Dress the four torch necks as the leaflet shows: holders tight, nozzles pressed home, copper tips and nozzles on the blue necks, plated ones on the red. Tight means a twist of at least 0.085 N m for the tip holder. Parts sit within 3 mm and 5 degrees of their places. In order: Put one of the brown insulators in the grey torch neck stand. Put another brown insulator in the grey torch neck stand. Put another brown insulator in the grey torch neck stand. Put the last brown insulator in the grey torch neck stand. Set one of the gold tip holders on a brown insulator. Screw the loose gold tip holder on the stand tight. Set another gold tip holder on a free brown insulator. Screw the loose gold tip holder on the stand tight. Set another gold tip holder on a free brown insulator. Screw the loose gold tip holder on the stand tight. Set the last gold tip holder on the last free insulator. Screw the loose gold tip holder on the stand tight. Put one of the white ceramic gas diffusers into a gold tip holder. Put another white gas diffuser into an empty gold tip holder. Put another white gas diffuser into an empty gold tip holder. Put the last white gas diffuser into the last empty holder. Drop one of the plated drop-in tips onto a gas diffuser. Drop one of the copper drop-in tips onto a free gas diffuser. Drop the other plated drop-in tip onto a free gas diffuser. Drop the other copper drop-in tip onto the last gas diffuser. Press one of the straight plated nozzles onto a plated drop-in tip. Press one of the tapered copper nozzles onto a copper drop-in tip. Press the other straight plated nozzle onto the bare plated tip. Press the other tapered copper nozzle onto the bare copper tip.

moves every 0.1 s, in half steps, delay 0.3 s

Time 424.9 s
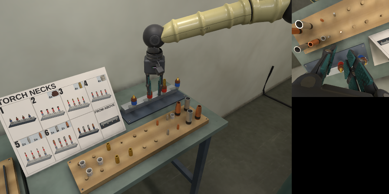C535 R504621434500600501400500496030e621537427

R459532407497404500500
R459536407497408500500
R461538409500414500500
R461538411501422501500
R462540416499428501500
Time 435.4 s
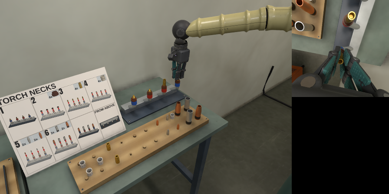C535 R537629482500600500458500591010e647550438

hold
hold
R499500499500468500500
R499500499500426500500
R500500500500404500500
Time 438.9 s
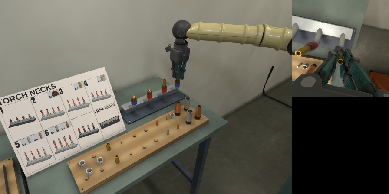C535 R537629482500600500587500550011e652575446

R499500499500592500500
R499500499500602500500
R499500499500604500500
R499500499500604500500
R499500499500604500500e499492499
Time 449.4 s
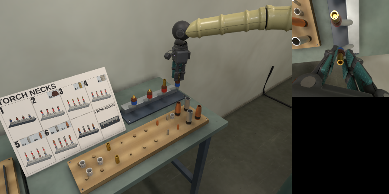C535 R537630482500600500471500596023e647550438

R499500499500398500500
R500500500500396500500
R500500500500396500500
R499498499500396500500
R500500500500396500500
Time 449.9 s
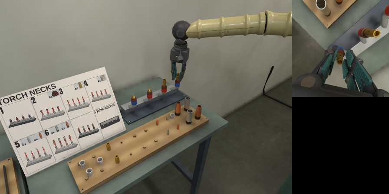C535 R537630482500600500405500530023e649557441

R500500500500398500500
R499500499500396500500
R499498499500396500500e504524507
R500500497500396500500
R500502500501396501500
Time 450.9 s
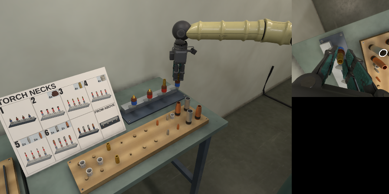C535 R537630482500600500508500400023e651568444

R500500500500396500500
R500500500500396500500
R499498499500396500500
R499498499500398500500
R500500500500396500500
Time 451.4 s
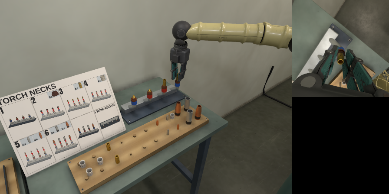C535 R537630482500600500587500451023e651572445

R500500500500396500500e500516503
R499500499501408501500
R499500499501426501477
R500500500501454499500
R500500500501482499500
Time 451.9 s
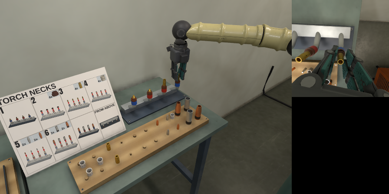C535 R537630482500600499590500543023e651576446

R499500499500496500500
hold
R499498499500528500500
R499498499500570500500
R499500499500596500500e501494499
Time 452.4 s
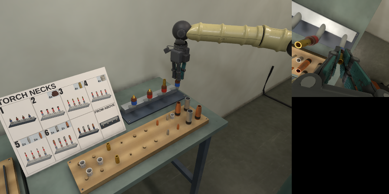C535 R537630482500600500574500567010e652577446

R499500499500604500500
R499500499500604500500
R499500499500604500500
R499500499500604500500
R499500499500604500500e499492499
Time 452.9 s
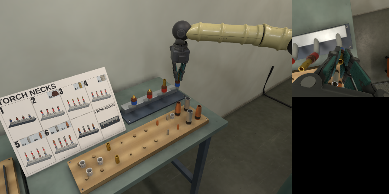C535 R537630482500600500600500500010e652575446

R499500499500604500500
R499500499500604500500
R499500499500604500500
R499500499500604500500
R499500499500604500500
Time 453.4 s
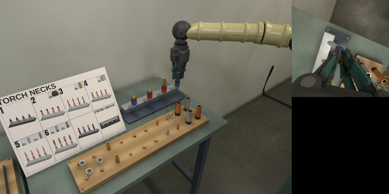C535 R537630482500600500556500417010e651571445

R499500499500604500500e500490497
R499500499500604500500
R499500499500602500500
R499500499500604500500
R499500499500604500500
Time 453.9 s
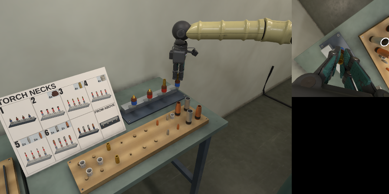C535 R537630482500600500463500407010e651567444

R499500499500604500500
R499500499500604500500
R499500499500604500500e497484494
R499500499500604500500
R499500499500604500500
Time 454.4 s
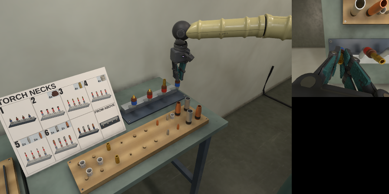C535 R537630482500600500402500479010e650561442

R499500499500602500500
R499500499500604500500
R499500499500604500500
R499500499500606500500e491478492
R499500499500596500500
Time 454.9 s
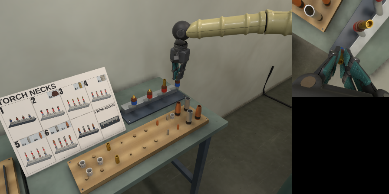C535 R537630482500600500427500569010e649555440

R499500499500558500500
R499500499500520500512
R499500499500504500500
hold
hold
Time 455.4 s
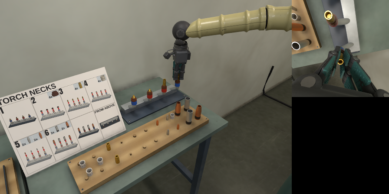C535 R537630482500600500492500600010e647550438

hold
hold
hold
R500500500500500500486
hold
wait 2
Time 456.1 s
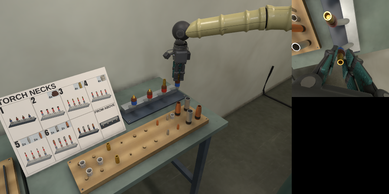C535 R537630482500600500493500600023e647550438

R499500499500498500500
R499500499500468500500
R499500499500428500500
R499500499500430500500
R499500499500464500518
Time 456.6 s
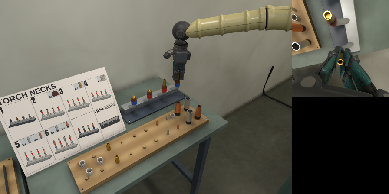C535 R537630482500600500490500599011e647550438

hold
hold
hold
hold
hold
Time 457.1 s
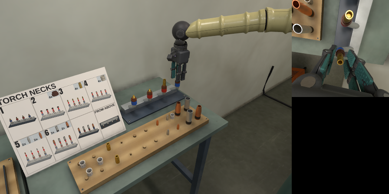C535 R537630482500600500454500589030e648552439

hold
R500496500
R500486500
R499474499
R497458494500496500500
R493448487500488500500
R478454465500476500500
R461468440500464500500
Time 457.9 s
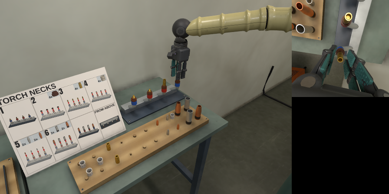C535 R537626481500600500453500588030e648551439

R449484423500454500500
R445496413500444500500e470502499
R445504410500438500500e465510502
R444508412500436500500
R444512412500432500500
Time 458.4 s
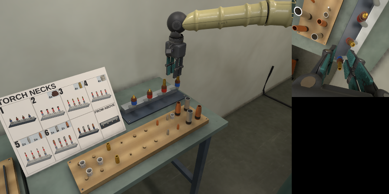C535 R528617467500600500428500570030e644547436

R444514412500428500500
R444516412499426499500
R444518412497424500500
R444520412499422501500
R447520414500422500500e446530498
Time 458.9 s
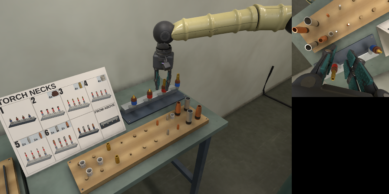C535 R513620443500600501401500512030e633549436

R446520412500420500500
R445524413499422501500
R445524413499424501500
R447524414500426500500
R447526414500426500500
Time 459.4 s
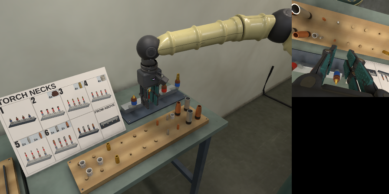C535 R498626419500600500419501442030e618555435

R445528413499428501500
R447530414499432501500
R447530417500436500500
R448530419500442500500
R451532419499448501500
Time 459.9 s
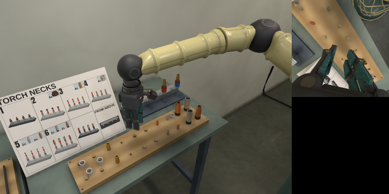C535 R483633396500600500475500403030e600562430

R459530433500458503500
R468528450501470501500
R481522468500480500500
R490516482499488501500
R496508496
